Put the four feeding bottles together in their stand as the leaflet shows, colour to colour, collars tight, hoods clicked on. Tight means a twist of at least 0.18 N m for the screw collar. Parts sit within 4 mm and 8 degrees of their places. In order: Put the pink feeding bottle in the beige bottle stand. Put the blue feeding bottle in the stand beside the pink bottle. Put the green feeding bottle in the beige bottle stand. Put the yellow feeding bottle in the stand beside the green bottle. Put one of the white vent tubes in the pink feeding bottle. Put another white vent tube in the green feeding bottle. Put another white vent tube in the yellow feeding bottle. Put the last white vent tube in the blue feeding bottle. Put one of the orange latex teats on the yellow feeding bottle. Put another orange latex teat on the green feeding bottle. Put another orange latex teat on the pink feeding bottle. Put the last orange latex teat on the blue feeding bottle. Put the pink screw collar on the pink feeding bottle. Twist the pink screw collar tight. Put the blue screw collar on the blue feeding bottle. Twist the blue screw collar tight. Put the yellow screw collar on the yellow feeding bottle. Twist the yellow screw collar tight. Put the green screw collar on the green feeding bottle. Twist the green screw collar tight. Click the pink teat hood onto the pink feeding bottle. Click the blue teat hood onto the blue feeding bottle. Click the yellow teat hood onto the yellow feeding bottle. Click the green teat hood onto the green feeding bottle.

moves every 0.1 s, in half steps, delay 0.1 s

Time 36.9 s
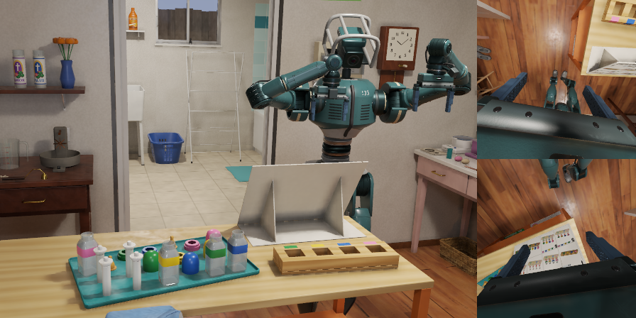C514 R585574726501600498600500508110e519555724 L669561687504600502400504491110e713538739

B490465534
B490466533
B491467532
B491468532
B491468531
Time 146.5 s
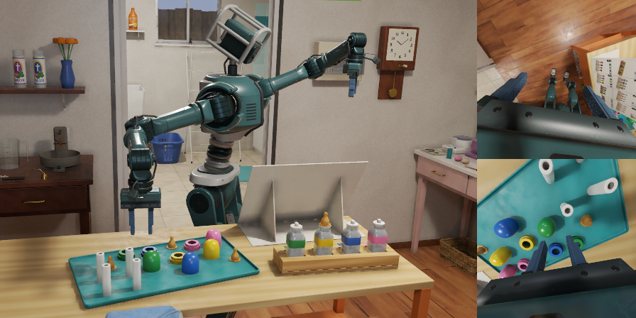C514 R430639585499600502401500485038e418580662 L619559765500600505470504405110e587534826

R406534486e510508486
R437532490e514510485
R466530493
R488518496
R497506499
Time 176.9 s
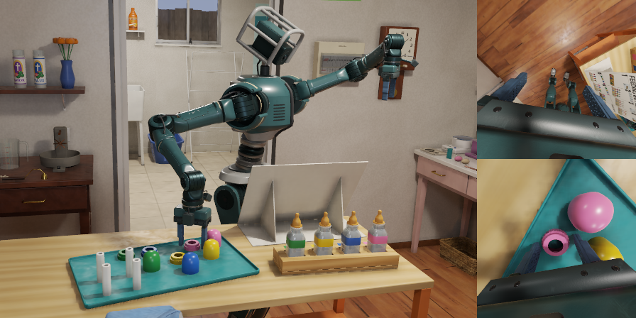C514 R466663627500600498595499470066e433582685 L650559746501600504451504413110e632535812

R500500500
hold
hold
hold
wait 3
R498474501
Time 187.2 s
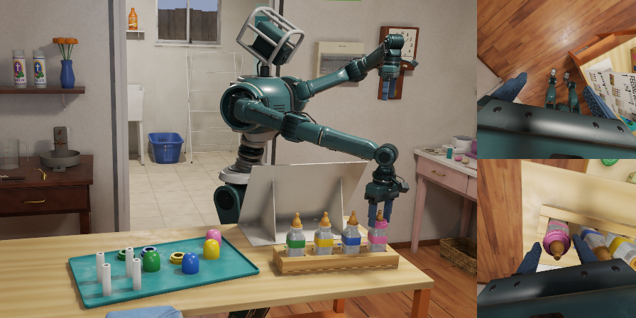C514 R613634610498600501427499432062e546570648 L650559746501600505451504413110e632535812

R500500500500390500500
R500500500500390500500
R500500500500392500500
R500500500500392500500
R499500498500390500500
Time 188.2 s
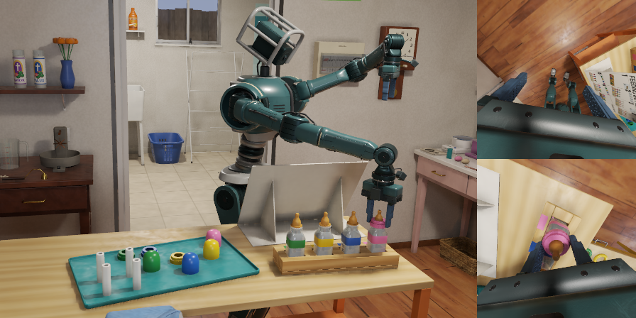C514 R611634613499600498573499432050e545571648 L650559746501600505452504413110e632535812

R501500502500548500500
R501502502500588500500
R500502500500606500500
R500502500502610499500
R500502500500608500500
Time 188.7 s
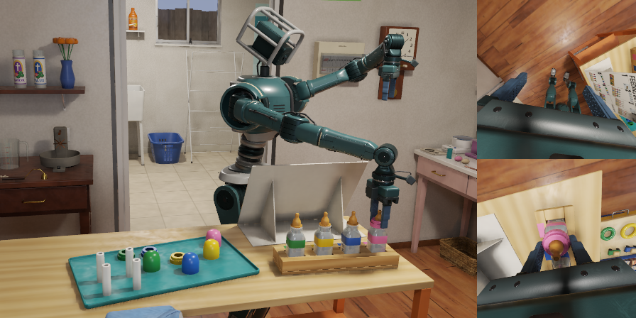C514 R612634612498600499516499401050e546571648 L650559746501600504451504413110e632535812

R500502500500610500500
R500502500500610500500
R500502500500610500500e503492501
R500502500500610500500
R500502500500610500500
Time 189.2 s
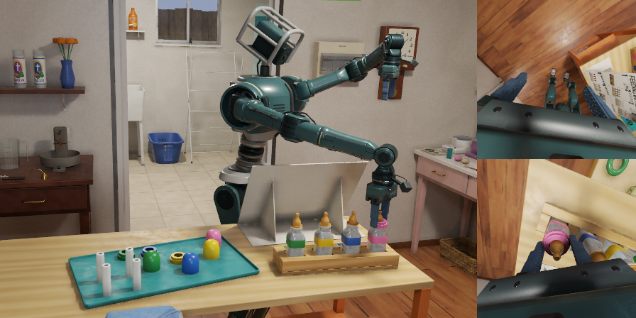C514 R613635609499600501422500437050e546570648 L650558746501600504451504413110e632535812

R500502500500610500500
R500500500500610500500
R500502500500608500500
R500502500500610500500
R499502498500610500500
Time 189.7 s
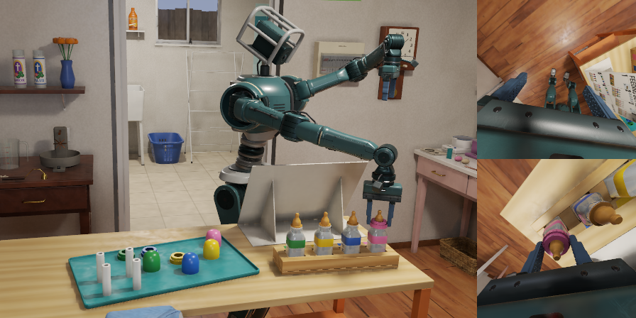C514 R610635608501600502406500535050e546570648 L650559746501600505452504413110e632535812

R499502498501610502500
R497502499501610502500
R497502499500610500500
R497502499500610500500
R497502499500602500500
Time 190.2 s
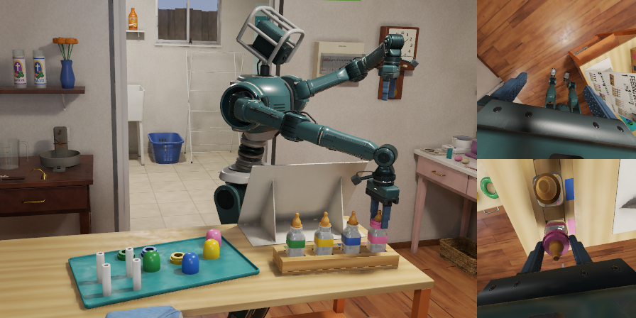C514 R608635609503600501484500599050e546570648 L650559746501600504452504413110e632535812

R498500501501564502500
R498500501501522502500
hold
hold
R498500501500500500515
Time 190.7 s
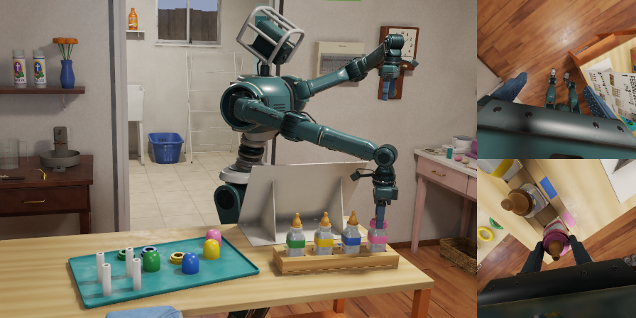C514 R607635610503600500523499597050e546570648 L650559746501600505451504413110e632535812

R498500501501500502512
R500500500
hold
R502500499500492500500
R502500499500454500500
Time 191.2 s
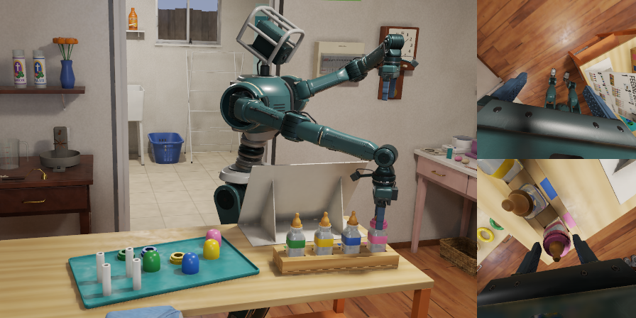C514 R607635610502600500522499598062e546570648 L650559746501600505451504413110e632535812

R500500500500414500500
R501500502500398500500
R503498501500394500500
R502498499500392500500
R500500500500394500500
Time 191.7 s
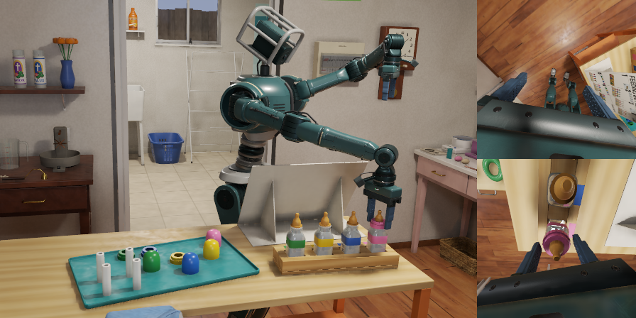C514 R609635608501600502442499581062e547570649 L650559746501600505451504413110e632535812

R500500500500394500500
R500500500500394500500
R500500500500394500500
R500500500500394500500
R500500500500394500500
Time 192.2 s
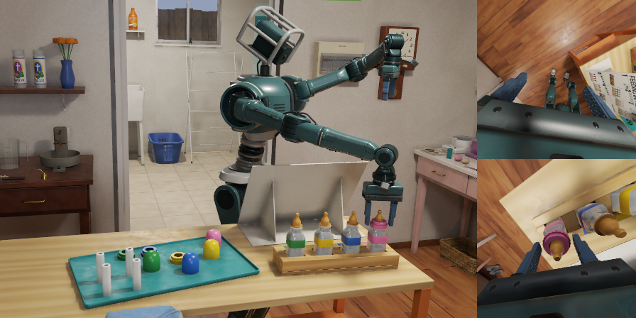C514 R612635608499600502400499493062e547571649 L650559746501600505452504413110e632535812

R500500500500394500500
R500500500500394500500
R499500498500392500500
R500502500500394500500
R498500501500394500500
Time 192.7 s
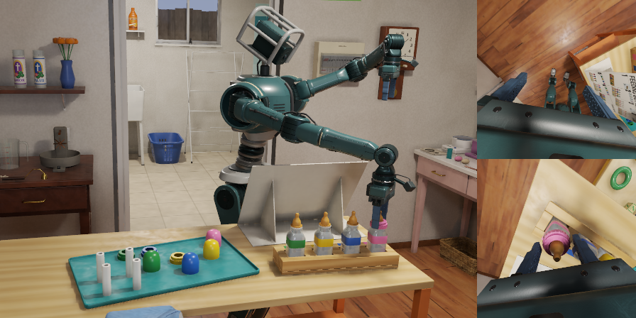C514 R613635610498600500453499412062e546571648 L650559746501600505452504413110e632535812

R500500500500394500500
R500500500500402500500
R501500502500438500500
R500500500
hold
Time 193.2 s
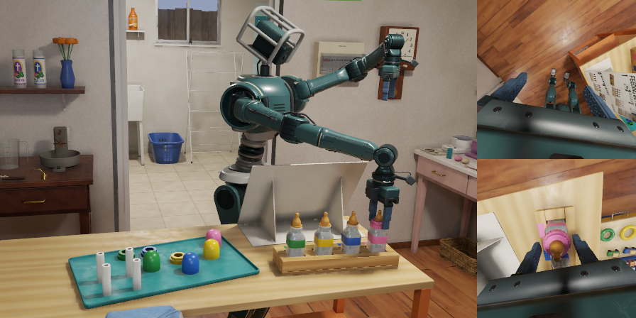C514 R612635613498600498529499404062e546571648 L650559746501600505452504413110e632535812

R500500500500500500478
hold
hold
hold
R500500500500508500500
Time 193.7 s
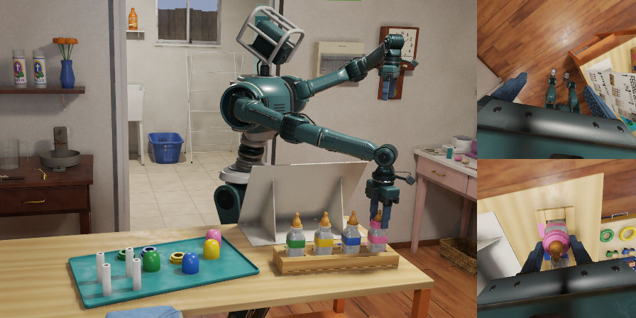C514 R612635613498600498529499404050e546571648 L650559746501600505452504413110e632535812

R500500500500546500500
R500500500502588499500
R498500501502606499500
R498502501500610500500e501492497
R498502501501610502500
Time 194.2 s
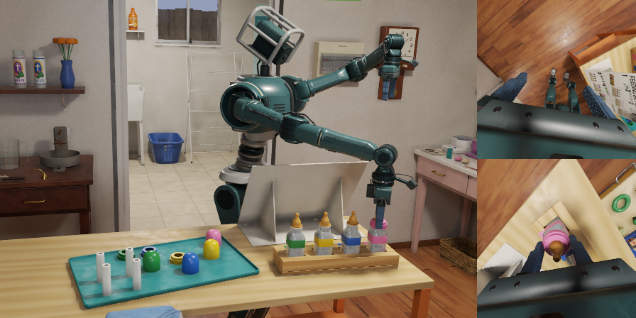C514 R613635611498600500464500407050e546571648 L650559746501600505452504413110e632535812

R498500501501608502500
R498502501501610502500
R498502501500610500500
R500502500500610500500
R500502500501610502500
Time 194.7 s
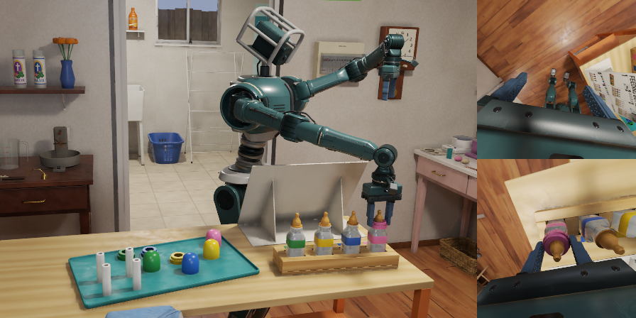C514 R612635608500600502401500484050e546570648 L650559746501600504451504413110e632535812

R500502500501610502500
R500500500500610500500
R500500500500610500500
R500502500500610500500
R500500500500610500500
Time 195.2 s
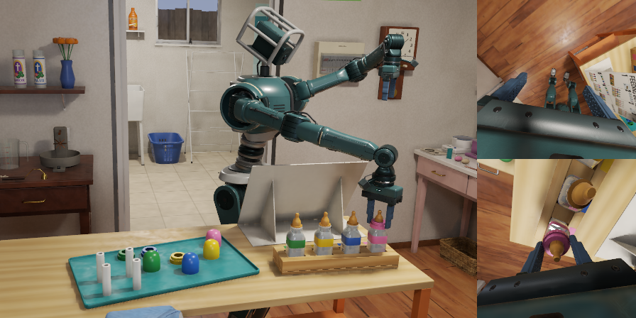C514 R609635608501600502437499578050e546570648 L650559746501600505451504413110e632535812

R500500500500602500500
R500500500500564500500
hold
hold
hold
